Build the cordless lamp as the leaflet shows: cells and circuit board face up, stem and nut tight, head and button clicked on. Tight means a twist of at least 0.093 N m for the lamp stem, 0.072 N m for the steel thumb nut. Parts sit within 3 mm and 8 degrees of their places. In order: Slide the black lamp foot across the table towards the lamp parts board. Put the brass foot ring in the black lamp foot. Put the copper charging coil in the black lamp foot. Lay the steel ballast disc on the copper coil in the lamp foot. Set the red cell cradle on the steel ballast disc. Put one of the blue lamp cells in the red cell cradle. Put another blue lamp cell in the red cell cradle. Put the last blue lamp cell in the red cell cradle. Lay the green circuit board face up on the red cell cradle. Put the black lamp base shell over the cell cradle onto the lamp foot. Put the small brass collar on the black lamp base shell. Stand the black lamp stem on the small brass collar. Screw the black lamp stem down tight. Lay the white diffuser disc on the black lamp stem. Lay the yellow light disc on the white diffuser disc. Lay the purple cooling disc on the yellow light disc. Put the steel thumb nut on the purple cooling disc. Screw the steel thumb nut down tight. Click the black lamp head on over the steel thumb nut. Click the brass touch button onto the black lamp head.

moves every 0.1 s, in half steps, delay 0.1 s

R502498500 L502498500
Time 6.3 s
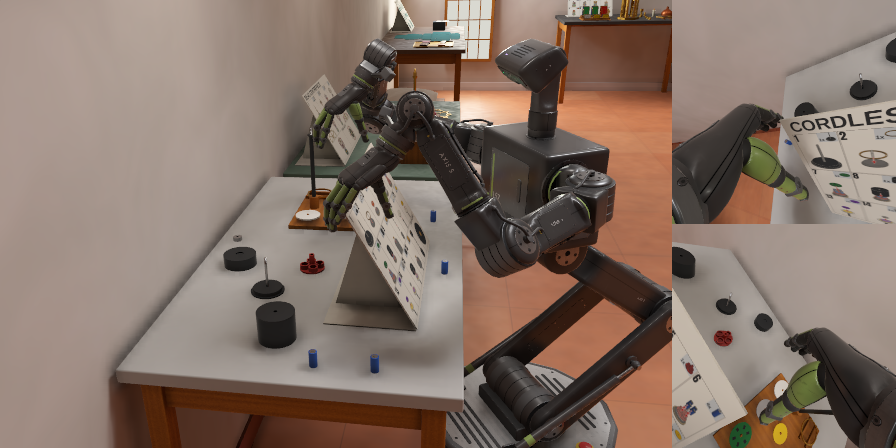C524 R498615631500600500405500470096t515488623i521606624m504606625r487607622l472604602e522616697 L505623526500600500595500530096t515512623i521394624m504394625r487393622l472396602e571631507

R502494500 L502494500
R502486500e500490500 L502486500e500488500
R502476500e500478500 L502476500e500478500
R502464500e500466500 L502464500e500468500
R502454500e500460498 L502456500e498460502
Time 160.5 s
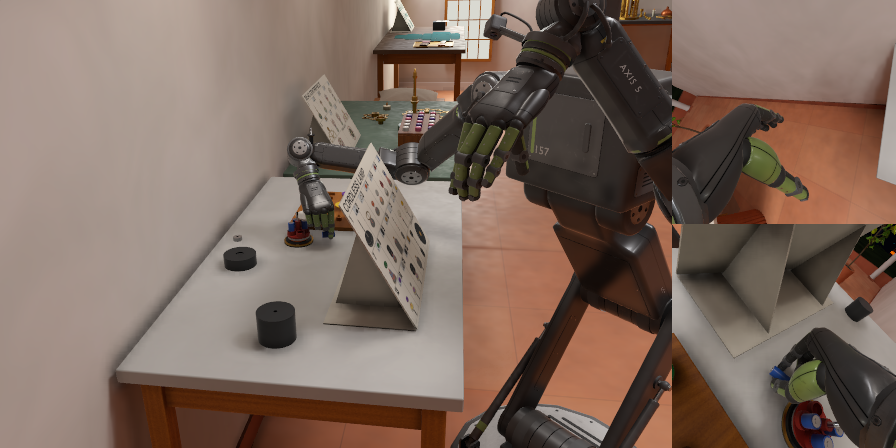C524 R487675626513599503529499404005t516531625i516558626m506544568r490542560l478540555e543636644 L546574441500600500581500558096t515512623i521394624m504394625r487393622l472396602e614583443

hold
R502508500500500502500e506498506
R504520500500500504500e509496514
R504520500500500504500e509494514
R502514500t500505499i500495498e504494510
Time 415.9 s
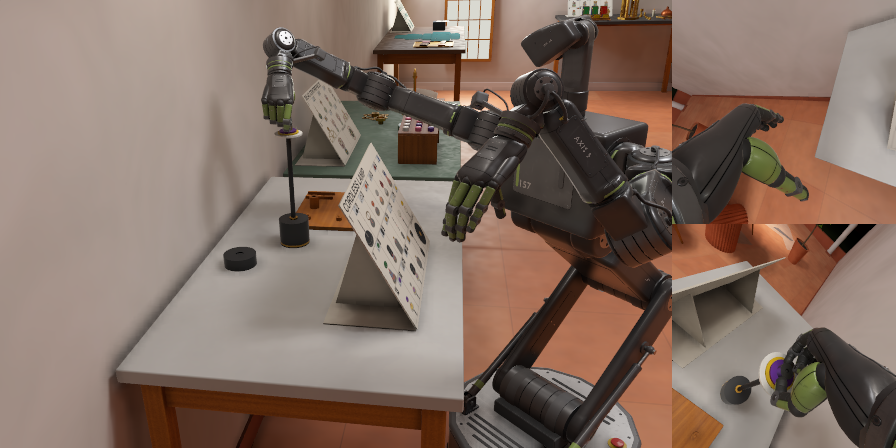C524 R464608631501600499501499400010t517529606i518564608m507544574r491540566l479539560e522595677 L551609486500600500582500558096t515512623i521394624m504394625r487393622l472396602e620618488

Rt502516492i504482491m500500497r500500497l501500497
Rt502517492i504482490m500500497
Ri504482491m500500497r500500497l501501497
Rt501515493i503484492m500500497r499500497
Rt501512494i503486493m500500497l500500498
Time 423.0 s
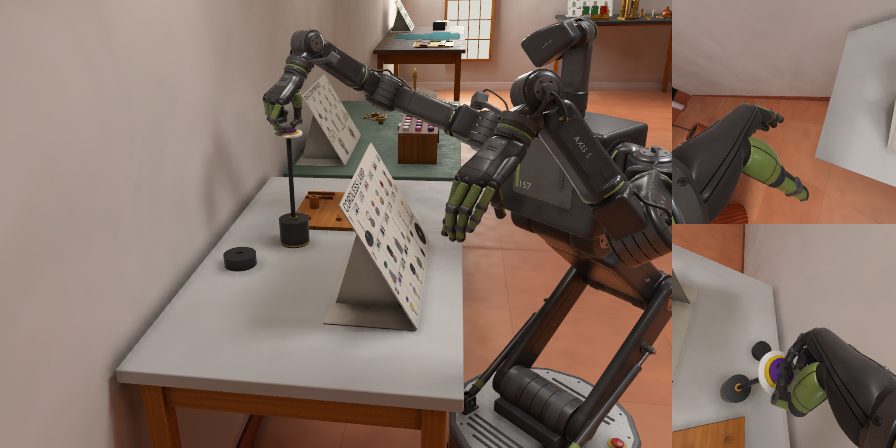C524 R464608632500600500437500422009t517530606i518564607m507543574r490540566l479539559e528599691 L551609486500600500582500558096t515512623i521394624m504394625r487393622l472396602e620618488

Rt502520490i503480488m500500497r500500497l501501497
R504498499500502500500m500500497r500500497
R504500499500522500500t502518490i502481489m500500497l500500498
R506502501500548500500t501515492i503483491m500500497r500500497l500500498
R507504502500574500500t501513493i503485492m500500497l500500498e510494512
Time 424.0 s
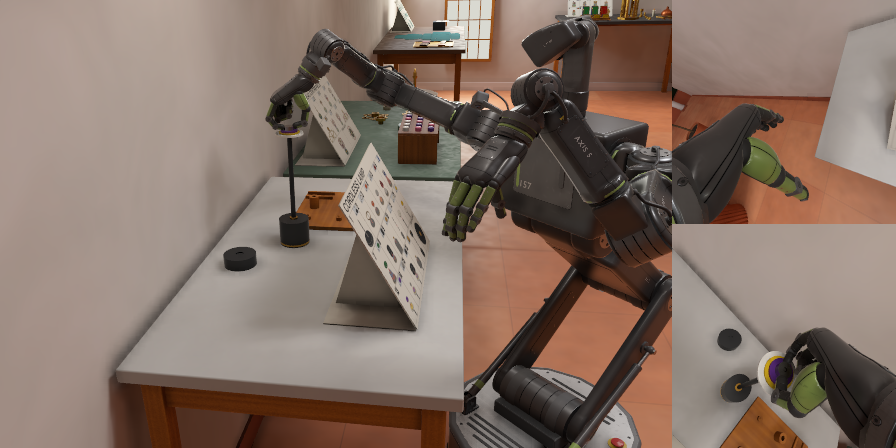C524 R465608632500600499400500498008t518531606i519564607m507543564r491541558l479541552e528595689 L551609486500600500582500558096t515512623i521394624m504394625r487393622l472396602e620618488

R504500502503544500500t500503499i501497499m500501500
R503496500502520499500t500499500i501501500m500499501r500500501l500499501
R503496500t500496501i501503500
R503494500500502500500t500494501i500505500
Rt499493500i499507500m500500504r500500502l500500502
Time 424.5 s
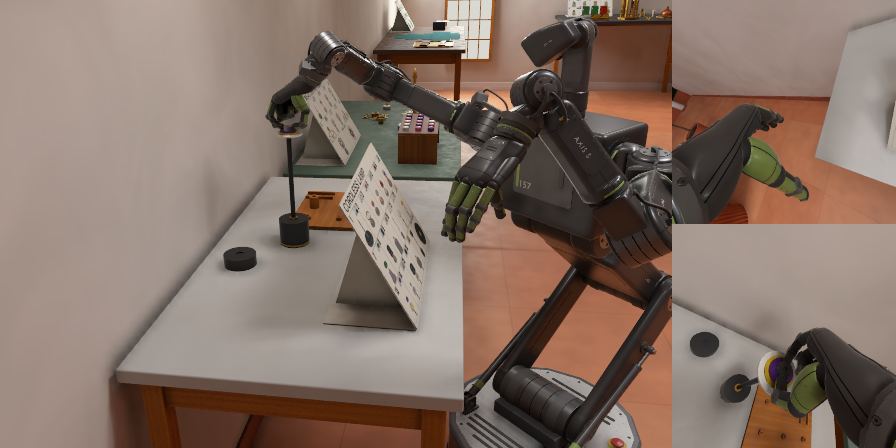C524 R465608631500600500406500533010t518529606i519566608m507544564r491541558l478541552e527590683 L551609486500600500582500558096t515512623i521394624m504394625r487393622l472396602e620618488

Rt499495500i498505500m500500506
Rm500500506r500499506l501499505
R503498500i499500500m500500506l500500503
R502498499500478500500r499499504l500500503
R500496500500436500500r499500502l500500502
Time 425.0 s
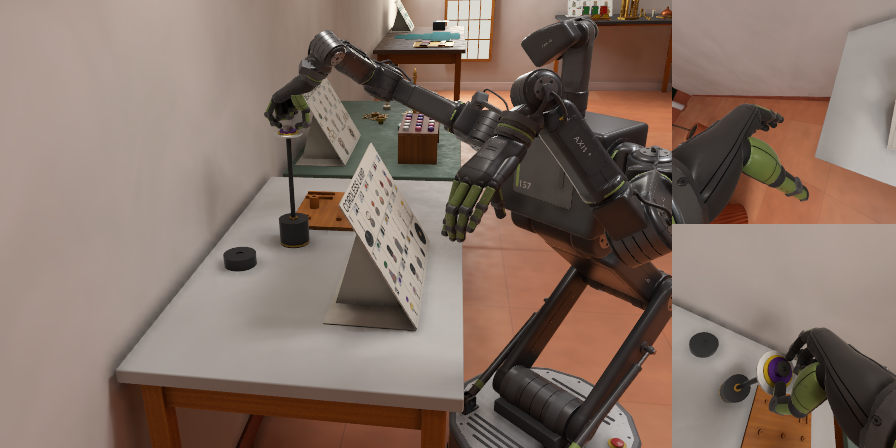C524 R465608632500600500406500534020t517522606i517572608m507543571r491540563l479540556e527590683 L551609486500600500582500558096t515512623i521394624m504394625r487393622l472396602e620618488

R497496500500402500500r500500502
R498498501500388500500
R499500498500388500500r500500501l500500501e512522527
R500500497498388501500
R502496496497408503500t500505500i500495500l501499501
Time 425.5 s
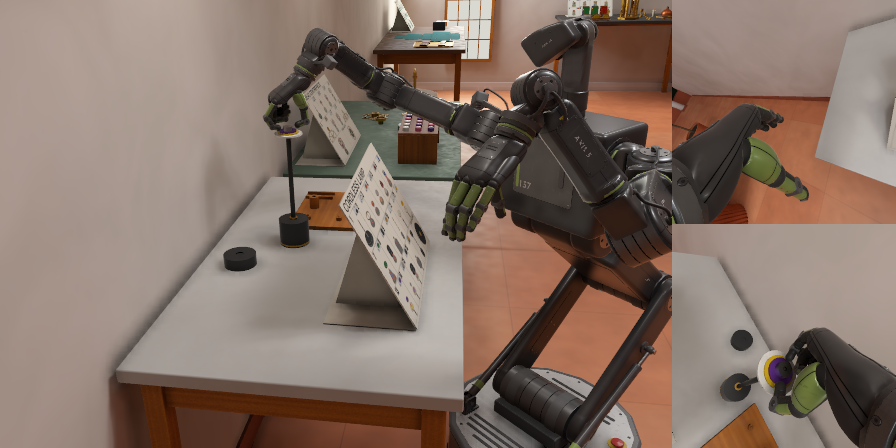C524 R464608632501600501411501454020t517522606i517571608m507543574r490540566l478540559e529597691 L551609486500600500582500558096t515512623i521394624m504394625r487393622l472396602e620618488

R500496497497452503500
R502496499498486501500i500495500
R504496499i501495500
Rt500501500
Rt500502500i500499500
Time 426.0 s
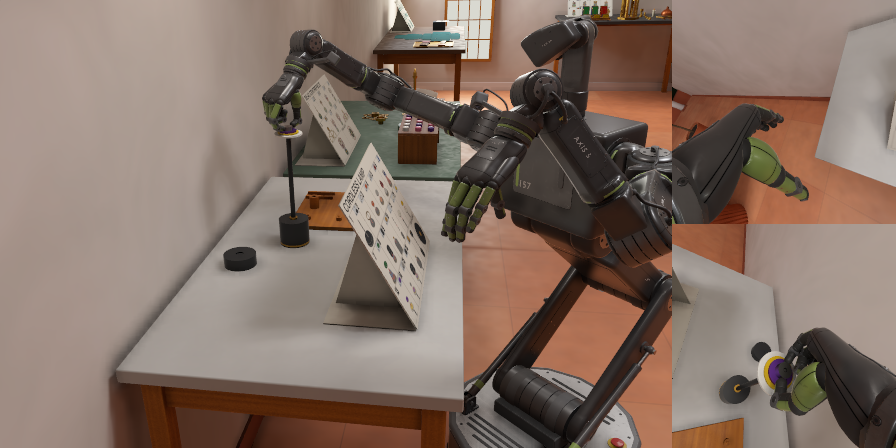C524 R464608631500600499438499422012t517527606i517566608m507543574r490540566l479539560e528598691 L551609486500600500582500558096t515512623i521394624m504394625r487393622l472396602e620618488

Rt501503500i500501500
Rt500502499i500496498
Rt501511495i502486493m500500498r500501498l500501498
Rt502519490i504479488m500500497r500500497l500500497
R504498499500512500500t502521489i504479487m500500497
R506500501500534500500t502520490i504480489m500500497r500500497l501500497
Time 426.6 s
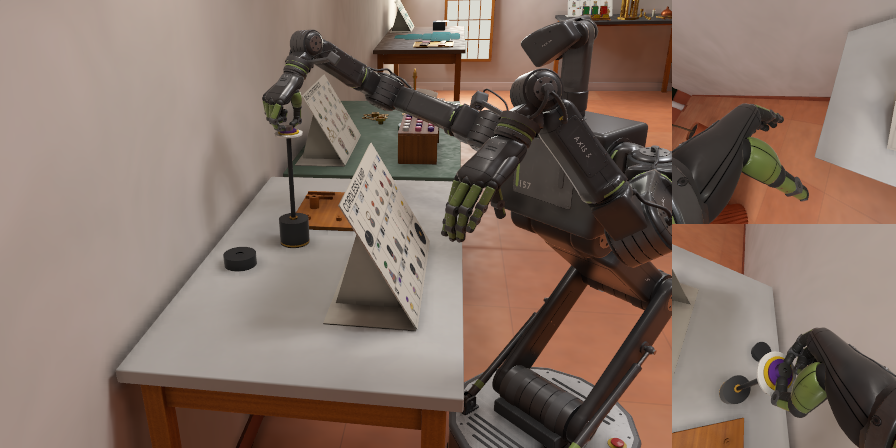C524 R464608631500600499438499422009t517529606i518563607m507543572r490540565l479539558e528598691 L551609486500600500582500558096t515512623i521394624m504394625r487393622l472396602e620618488

R507502502502562499500t502518491i503481490m500500497r500500497
R505504503502584499500t503516492i502483491m500500497l501501498
R505504503503598500500t504514493i503484492m500500497r500500497l500500498e501482492
R506504501503604500500t504513494i503486493m500500497l500500498
R504504499500598500500t504512495i501487494m500500497r500501497l500500498
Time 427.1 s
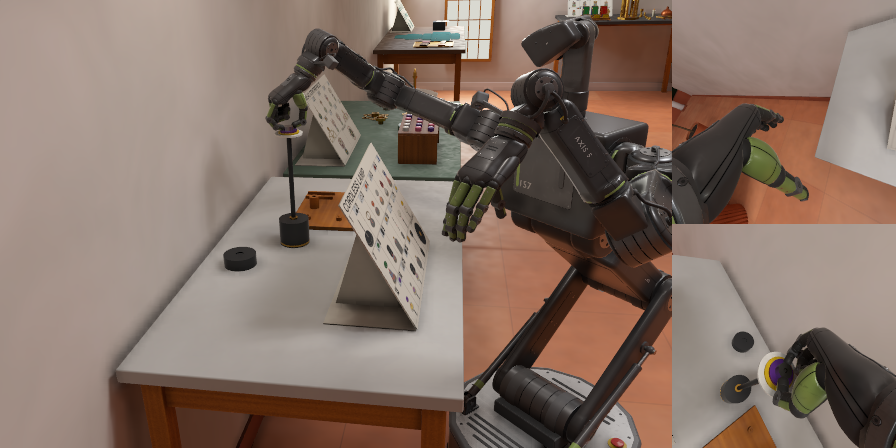C524 R465608631500600500405500470009t515530606i519564608m507543567r490540561l479540554e529597691 L551609486500600500582500558096t515512623i521394624m504394625r487393622l472396602e620618488

R504502499500582500500t505510495m500500497l500501498
R503500500503558500500t502506498i500493497m500500499r500500499l500500499
R503496500503532500500t500501500i503499500m500500502r500499501l500500501e495480478
R503494500502512499500t499498500i503502500
Rt499495501i502504500
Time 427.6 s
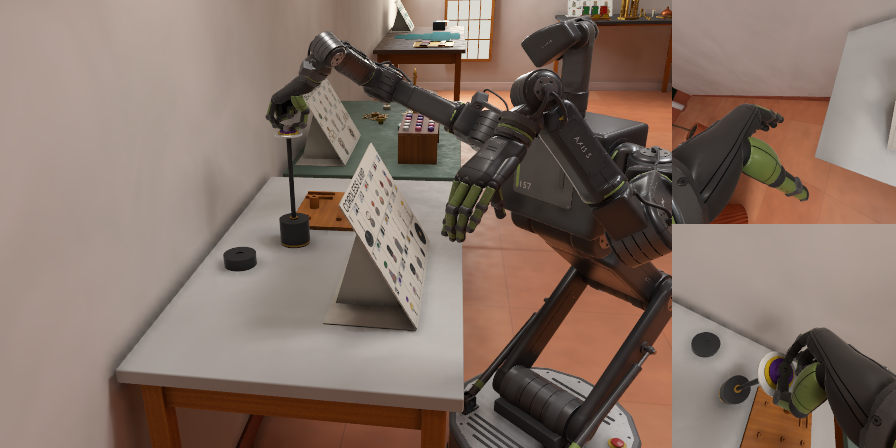C524 R465608631499600500405499532008t515530606i519563608m507543565r490540558l479540552e527591683 L551609486500600500582500558096t515512623i521394624m504394625r487393622l472396602e619618488

Rt499492500i500507499m500500502r500500502l500500502
Rt501492501i498507500m500500505
Rt501496500i497504500m500500506r500500502
Rt502500500r500500502l500500502
Ri498500500m499500503r500500502
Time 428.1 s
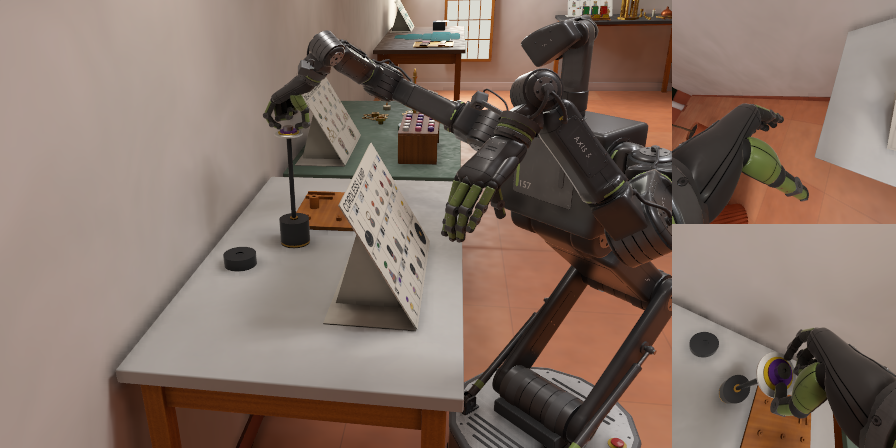C524 R465608631500600500406500533021t515521607i519571608m507543571r490540561l478540555e527590683 L551609486500600500582500558096t515512623i521394624m504394625r487393622l472396602e620618488

R504496499r500500502
Rr500500502l500500502
Rm500500501r500500502
Rr500500502
Rr500501502l501499502
R503496500500496500500
R502496499500468500500
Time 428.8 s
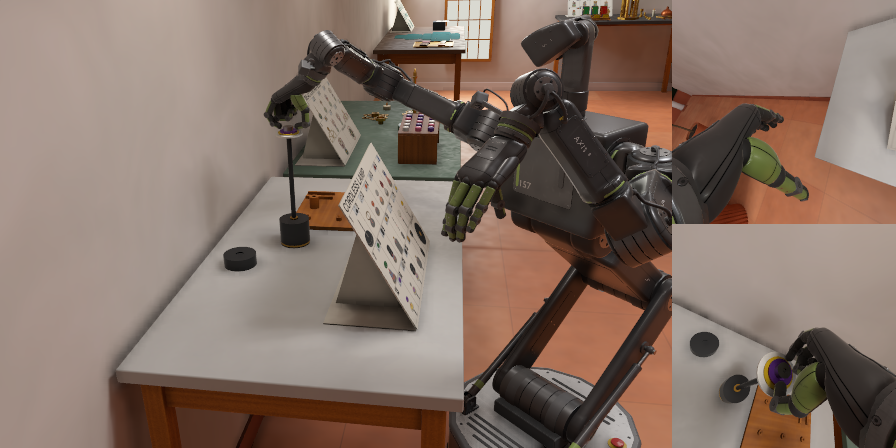C524 R465608631500600500406500533020t516523607i517571608m506543574r490540566l479539559e527590683 L551609486500600500582500558096t515512623i521394624m504394625r487393622l472396602e620618488

R500496500498432501500
R501498502498414501500
R501500502500410500500
R502500499500410500500e509520524
R500498497498414501500t501505500i500495500
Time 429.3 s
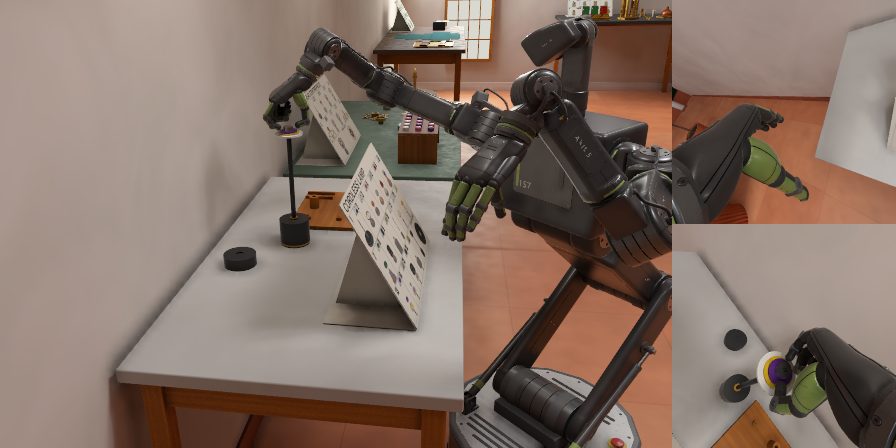C524 R465608631500600500405501468020t516523607i517571608m506543574r491540566l479539559e529596690 L551609486500600500582500558096t515512623i521394624m504394625r487393622l472396602e620618488

R500496497497444503500
R500498500498478501500i501495500
R503496500i501495500
hold
Rt500499499i500498499
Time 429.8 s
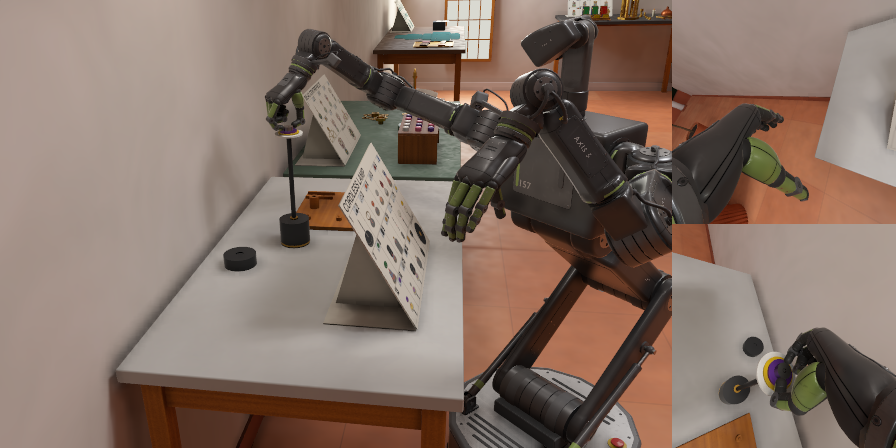C524 R464608631500600499421499438012t517527607i518564608m506543574r491540566l479539559e529598692 L551609486500600500582500558096t515512623i521394624m504394625r487393622l472396602e620618488

R503498500t500508496i501491495m500500498r500500498l500501498
Rt502516492i503484490m500500497r500500497l500500497
R504498499500502500500t501511495i502489494m500500497l501500497
R504500499500518500500t501513495i502487494m500500497r499500497l501500497
R504504499500540500500m500500497r499500497
R504506499502560499500m500500497l500500498
R503508500502574499500t504512495i503486494m500500497r500500497l500500498
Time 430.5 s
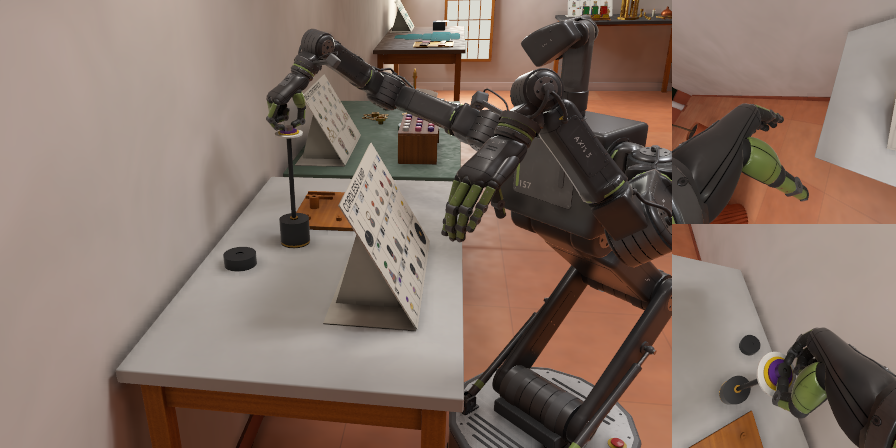C524 R465608631500600499413499450008t515530606i518563607m506543570r490540562l479539555e529598692 L551609486500600500582500558096t515512623i521394624m504394625r487393622l472396602e620618488

R503508500502582499500e495474478
R506508501502584499500t506513494i503485493m500500497r500501497l500501498
R506508501502572499500
R506506501502558499500t505509496i500488495
R503502500502538499500t502504499i500496499m500500501r500499500
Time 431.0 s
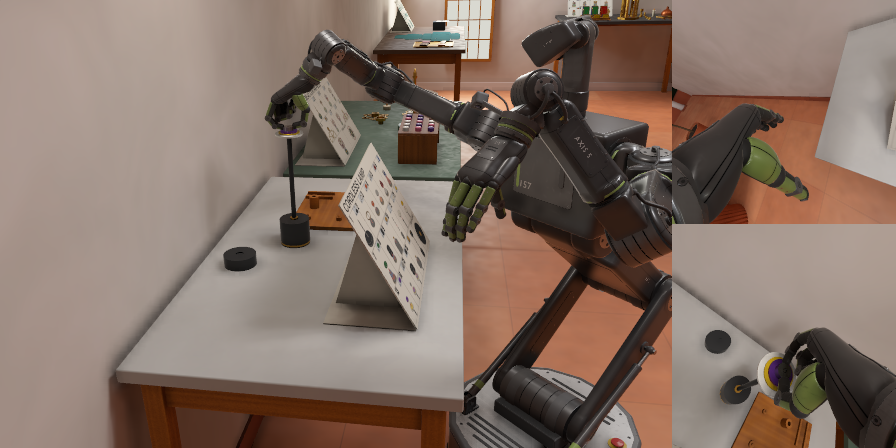C524 R465608631500600499401500516008t514530606i520563607m506543565r490541558l478540552e528592686 L551609486500600500582500558096t515512623i521394624m504394625r487393622l472396602e619618488

R503496500502518499500t499499500i500501500r500499501l500499501
R503496503t499497500i500503500
R503496503t499494500i500505500r500500501
Rt501491501i499507500m500500504r500500502l500500502
Rt502494500i498506500m500500506l501499503
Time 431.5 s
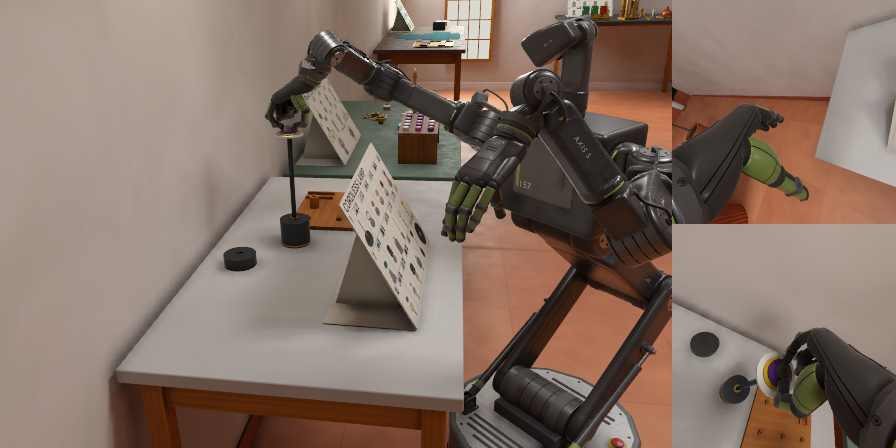C524 R465608631500600500406500533012t513527606i520566607m506543566r490540559l478539553e527590683 L551609486500600500582500558096t515512623i521394624m504394625r487393622l472396602e619618488

Rt503498500m500500506r500501504l501500505
R503496497500478500500i498501500r500500504
R505494496500442500500m500501502r500500504
R503496497500418500500l500500502
R500500500498410501500m500500501r500500502e514528540
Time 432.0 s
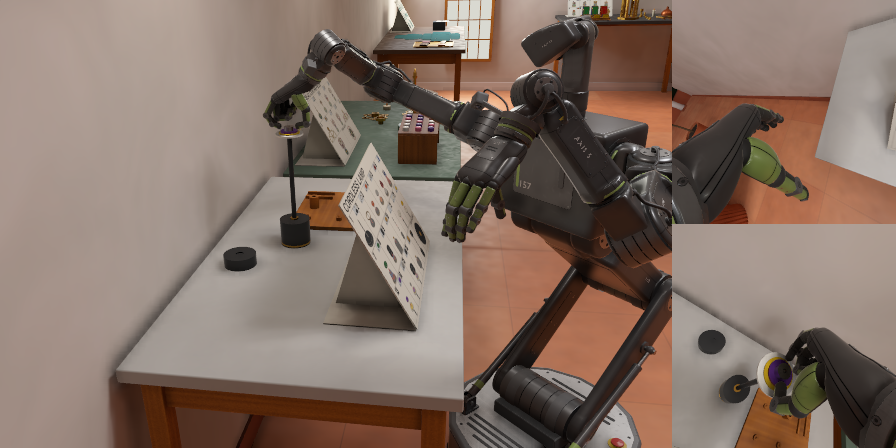C524 R465608631500600500401500514020t516522606i517572607m506543573r490540564l479539558e527592686 L551609486500600500582500558096t515512623i521394624m504394625r487393622l472396602e620618488

R500502500498410501500m500500501
R502498499498410501500t501501500i500499500
R502496499498434501500t501505500i500495500
R502496499498470501500
Ri501495500
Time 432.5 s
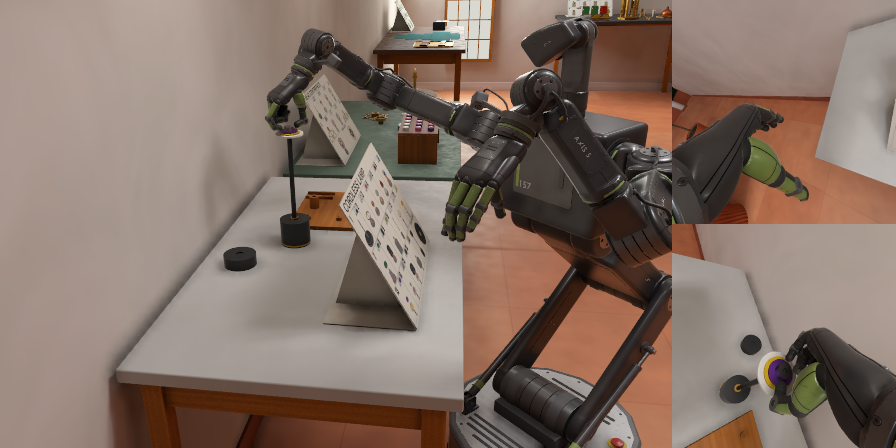C524 R465608631500600500419500441018t517524606i517570607m506544574r490540566l479539560e529598692 L551609486500600500582500558096t515512623i521394624m504394625r487393622l472396602e620618488

Ri500495500
Rt500501500
Rt500498500i500499500
Rt500505498i501494497m500500498r500500499l500500499
Rt501514494i503486492m500500497r500500497l500500497
Rt503522489i505479487m500500497l501500497
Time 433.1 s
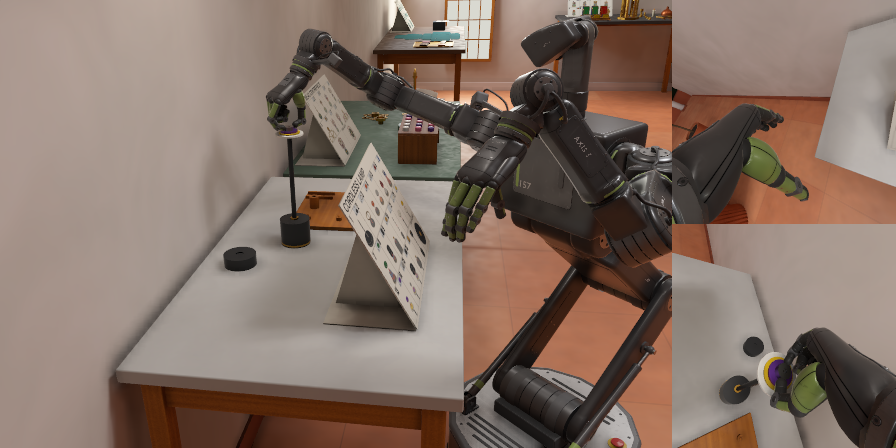C524 R465608631500600499421499439011t517528606i518564607m506544574r490540566l479539560e529598692 L551609486500600500582500558096t515512623i521394624m504394625r487393622l472396602e620618488

Rt502520490i504481488m500500497r500500497
R504500499500512500500i504480489m500500497r500500497l501501497
R504504499500532500500t502518491i504481490m500500497
R504506499500554500500t502516492i503483491m500500497r500500497
R506508501502572499500t504514493i503485492m500500497r500500497l500500498e499486493
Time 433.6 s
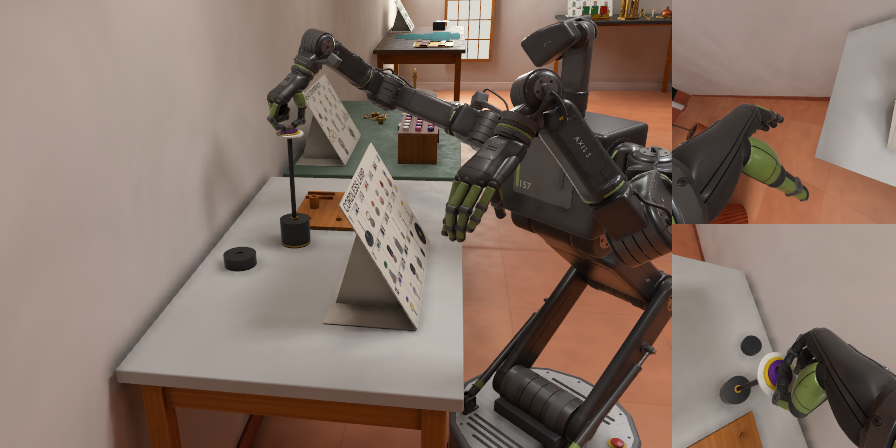C524 R465608631500600499415499448008t515530606i518563607m506544569r490540561l479540555e529598692 L551609486500600500582500558096t515512623i521394624m504394625r487393622l472396602e620618488

R506508501502580499500t505511495i501487494m500500497l500500498e496476483
R504508499502584499500t505510496i498488495m500500497r500501498l500500498e490472469
R503508500502576499500t504509496i500489495l500501498e488474463
R500508500503564500500t503508497i501490496m500501498
R500504500502544499500t502504498i501495498m500501500l500501500
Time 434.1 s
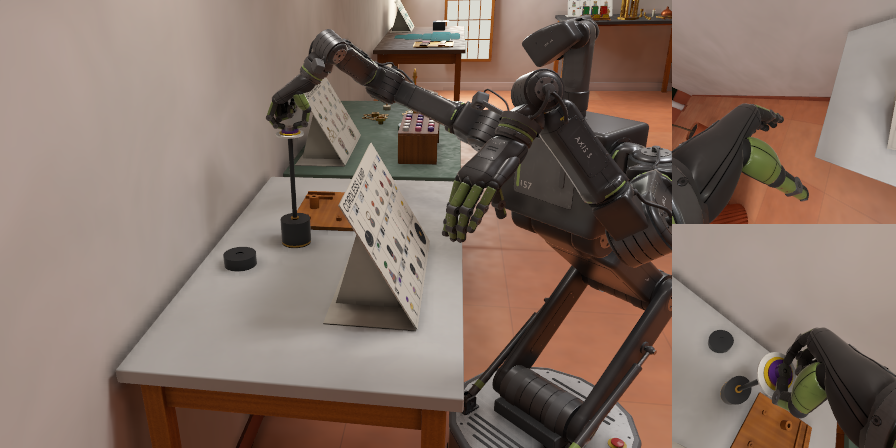C524 R466608631499600499401499513008t516530606i518563607m506544564r490541558l479540552e528592686 L551609486500600500582500558096t515512623i521394624m504394625r487393622l472396602e619618488

R501498502502522499500t501500500i500500499m500500501r500499501l500499501
R500496503502508499500t500497500i500502500l500499501
R503494503500504500500t499495500i499504500
Rt500492500i499508500m500499503r500500502l500500502
R503496500t500492500i499507500m500500506r500500503
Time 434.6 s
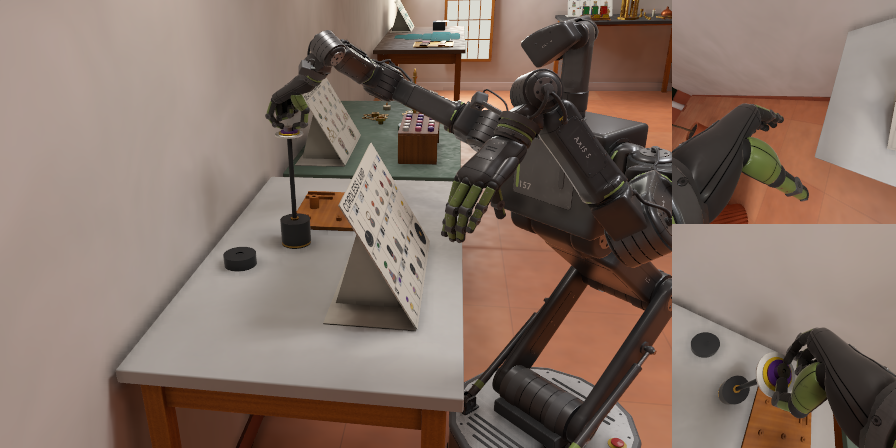C524 R465608630500600500406500533012t516527606i519565607m506544565r491540558l478540552e527590682 L551609486500600500582500558096t515512623i521394624m504394625r487393622l472396602e619618488

Rt501497500i499504500m500500506r500499503l501499505
R503498497500486500500m500500506r500500502
R503498497500442500500r500500502l500499504
R503498497500404500500m500500503r500500502l500500502
R503498500500388500500r500500502e515536547
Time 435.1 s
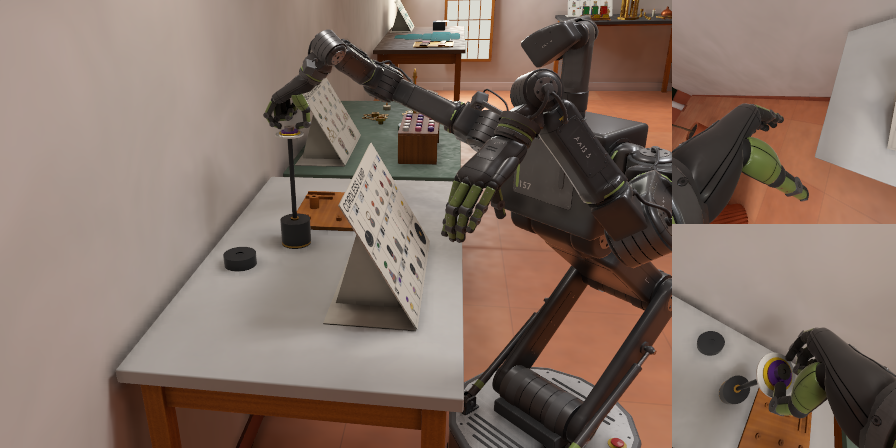C524 R465608630500600500400500507021t517522606i517571607m506543573r491539563l479539558e528594688 L551609486500600500582500558096t515512623i521394624m504394625r487393622l472396602e619618488

R500498500498398501500t500505500i500495500r499501503l500500501
R500498500498440501500
Ri500495500
R505496496498496501500t501502500i501495500
R504496499
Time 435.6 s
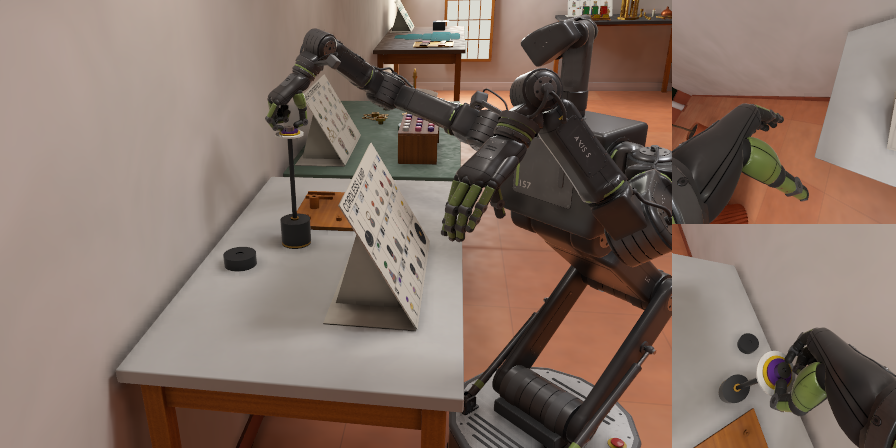C524 R465608630500600500413500451014t517526606i517567607m506543574r490540566l478539559e529597692 L551609486500600500582500558096t515512623i521394624m504394625r487393622l472396602e620618488

Rt500502500
Rt500503500i499500500
Rt500503500
Rt500504498i501494498m500500499
Rt501512494i503486493m500500497r500500497l501501498
R503500500500506500500t502518491i504481489
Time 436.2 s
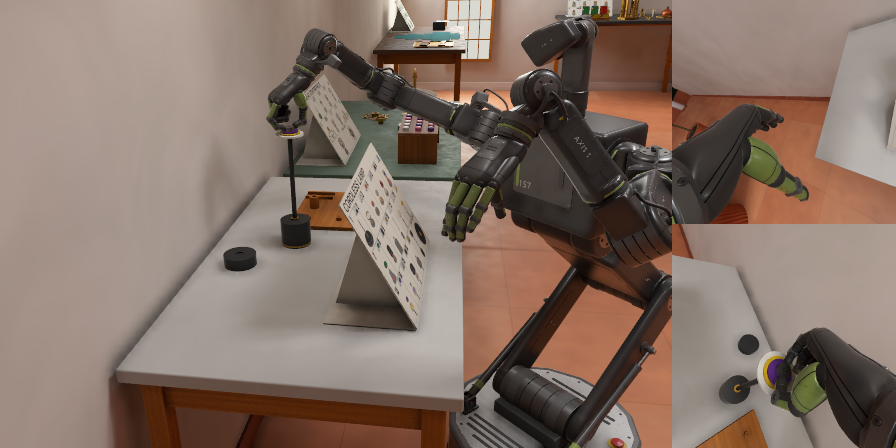C524 R465608630500600500413499451009t517530606i518564608m506543574r490540566l478539559e529598692 L551609486500600500582500558096t515512623i521394624m504394625r487393622l472396602e620618488

R504504499500522500500t501516492i503483490m500500497r500500497l501501497
R504506499502538499500t502515493i503484492m500500497r500500497
R504508499502554499500t502513494i502485493m500500497l501500498e500484490
R504510499502566499500t501512495i498487494m500500497r500500497l500500498
R504510499502572499500t502510496i495488494m500500497l500500498
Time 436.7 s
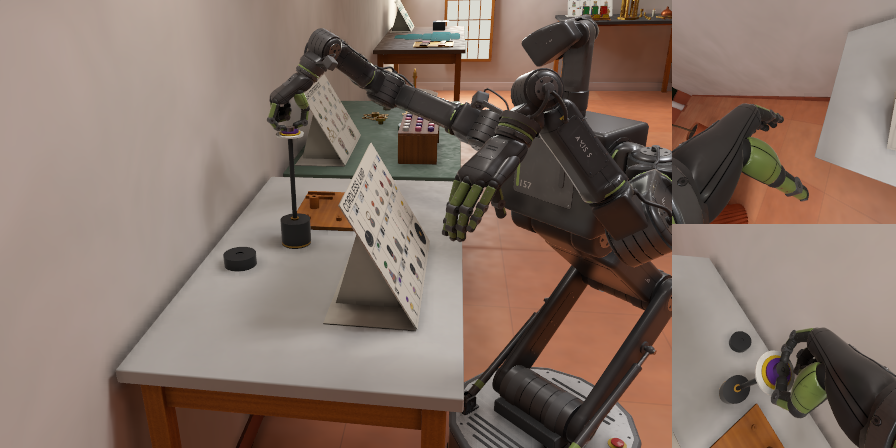C524 R465608630500600499403499474008t517530606i525563608m506544569r490540561l479540556e529596691 L551609486500600500582500558096t515512623i521394624m504394625r487393622l472396602e620618488

R503510500502570499500t505508497i499488495m500500497r500501497l500500498
R501510502502558499500t504507497i501490495m500500497r500501497l500501498
R501508502502544499500t502505498i501493497m500500499r500500499l500500499
R501500502502528499500t500501500i500498500m500500501r500499501l500500501
R501496502t500499500i500501500m500500502
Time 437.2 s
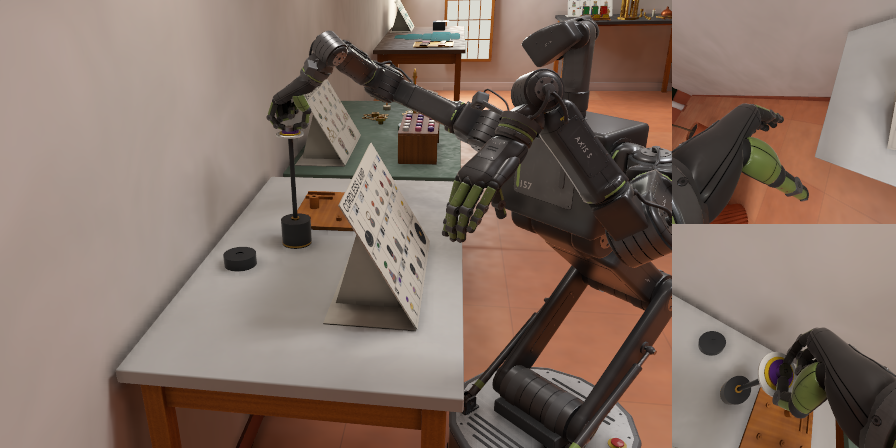C524 R466608630499600499404500527009t515530606i518564608m506544565r490541558l478541553e527591684 L551609486500600500582500558096t515512623i521394624m504394625r487393622l472396602e619618488

R503494500t500496500i500503500
Rt500493500i499507500m500500502r500500501l500500501
Rt501491501i499508500m500500504r500500502l500500502
R502496499t501495500i499505499m500500505
Rm500500505r500500502
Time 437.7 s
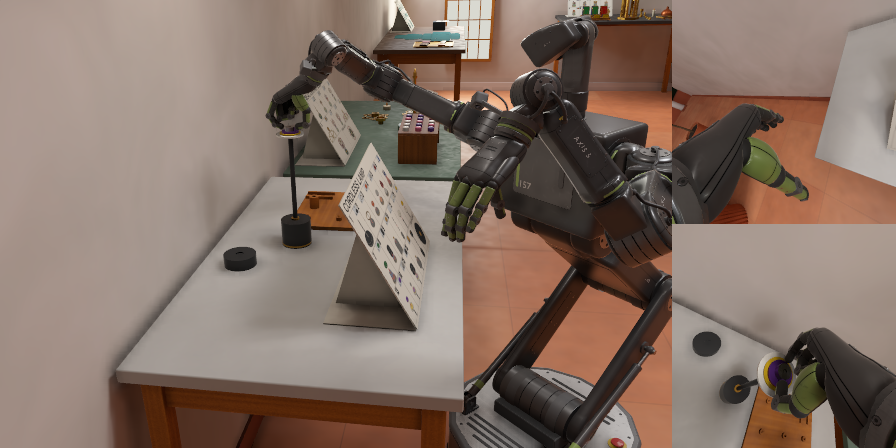C524 R466608630500600500405500532019t515523606i517570608m506543568r490540560l478540555e526590682 L551609486500600500582500558096t515512623i521394624m504394625r487393622l472396602e619618488

R503492500t500497500i499504500r500500502l500500502
R504482499t500497500m500500502r500500502
R504472499r500500502
R503468497i500501500m500500501r500500502l501500501
R502476499500502500500r500500502l501500501
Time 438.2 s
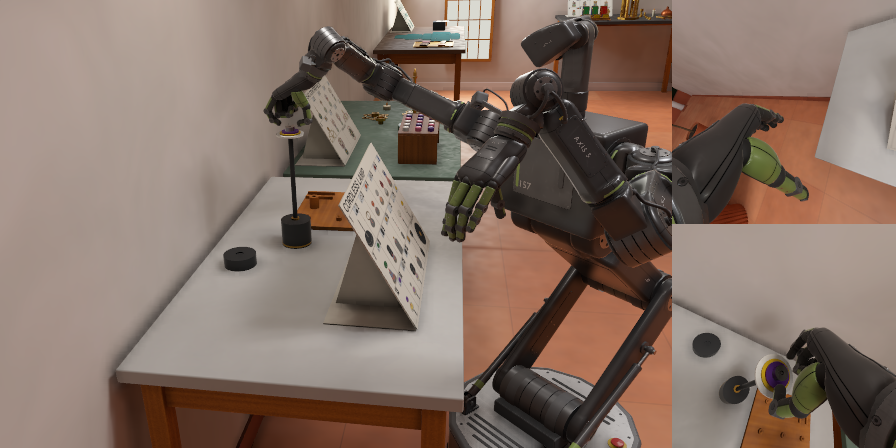C524 R466605630500600500405500532026t516518606i516575608m506543573r490540563l478540557e526589681 L551609486500600500582500558096t515512623i521394624m504394625r487393622l472396602e620618488

Rr500500502
R503496500l500499501
hold
Re504494502
R503494500l501500501 L503494500
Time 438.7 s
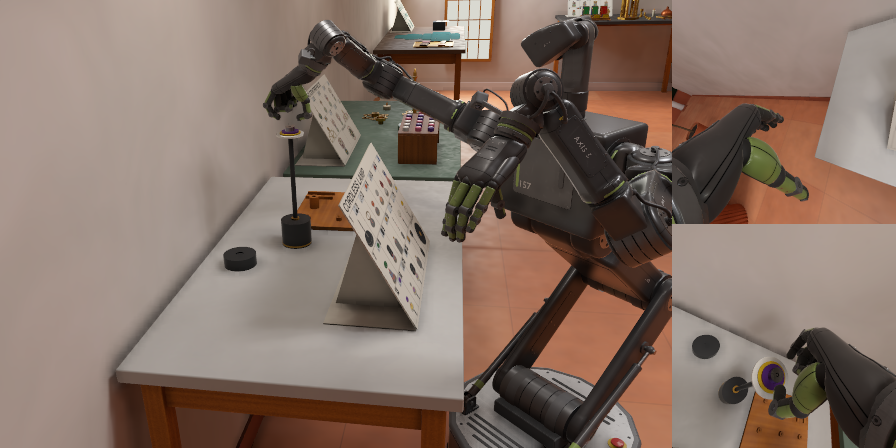C524 R466602630500600500406500533026t516518606i516576608m506543574r490540566l478539559e526588680 L551609486500600500582500558096t515512623i521394624m504394625r487393622l472396602e620618488

R504484499e500484500 L503486500e500488500
R504474499e500474500 L503474500e502476499
R503462500e500464500 L503462500e502464499
R503454500e500460497 L504456499e498458501
R503446500e499456496 L504446499e497452503
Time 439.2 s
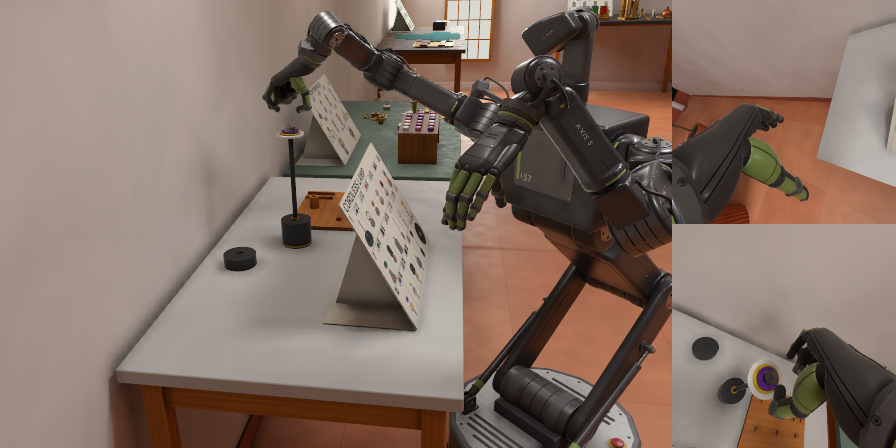C524 R466596630500600500406500533026t516518606i516576608m506543574r490540566l479539560e527582680 L551603486500600500582500558096t515512623i521394624m504394625r487393622l472396602e620613488

R504448499e499456496 L503448500e497452503
R503454500e500456497 L503454500e498456501
R503460500e500460500 L503462500e500462500
R503458500e499460498 L502460499e500462500
R503454500e499458498 L502456499e500458500
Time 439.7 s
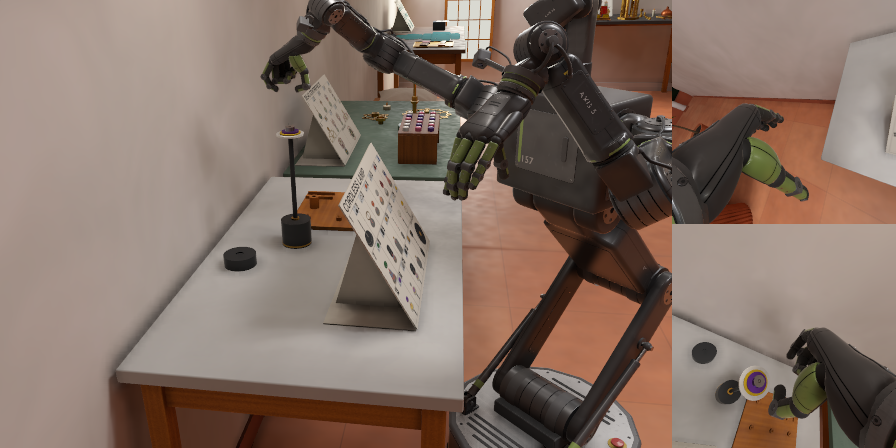C524 R466584630500600500406500533026t516518606i516576608m506543574r490540566l479539560e527570680 L551591486500600500582500558096t515512623i521394624m504394625r487393622l472396602e619601488

R503454500e499458498 L503454500e500456500
R504458499e499458498 L506458501e500460500
R504458499e499458498 L504458499e500460500
R503456500e499458498 L504458499e500458500
R503456500e499458498 L503456500e500458500
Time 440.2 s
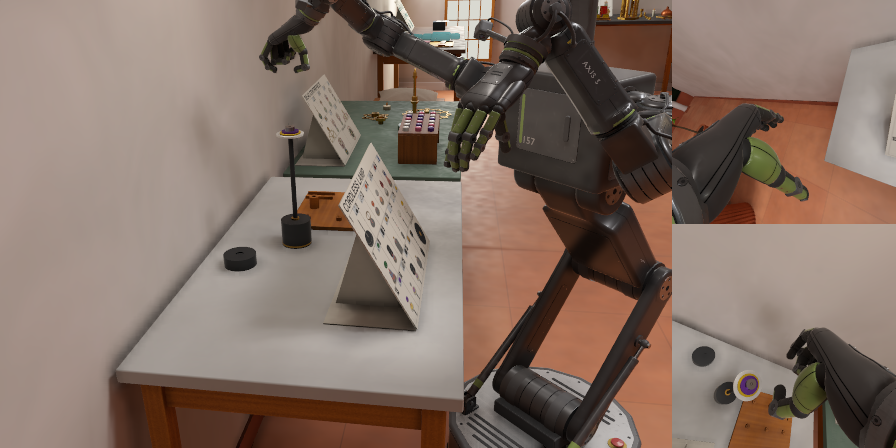C524 R466572630500600500406500533026t516518606i516576608m506543574r490540566l479539560e527559680 L551579486500600500582500558096t515512623i521394624m504394625r487393622l472396602e619590488

R503454500e499458498 L503456500e498458501
R504454499e499456498 L503456500e498458501
R504452499e499454498 L503454500e500456500
R504452499e499454498 L504452499e500454500
R503458500e500456500 L504458499e502458499
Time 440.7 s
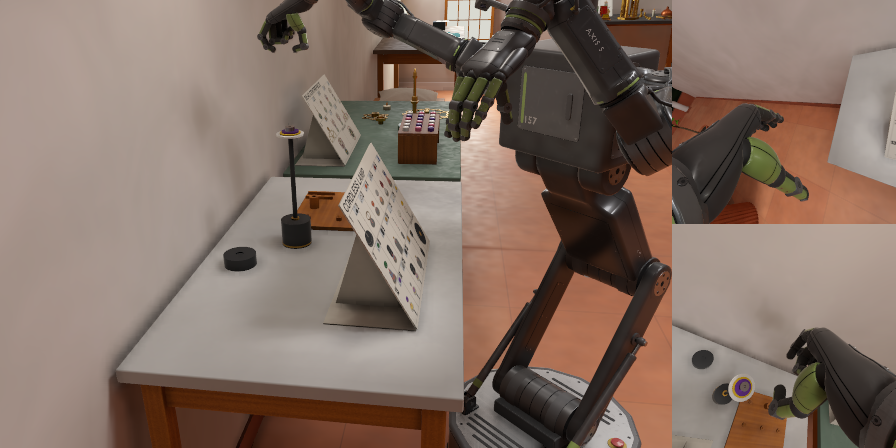C524 R466561630500600500406500533026t516518606i516576608m506543574r490540566l479539560e527547680 L551568486500600500582500558096t515512623i521394624m504394625r487393622l472396602e619578488

R503468500e500464503 L504468499e503468497
R504478499e498478501 L503480500e502480499
R504490499e499490498
hold
hold
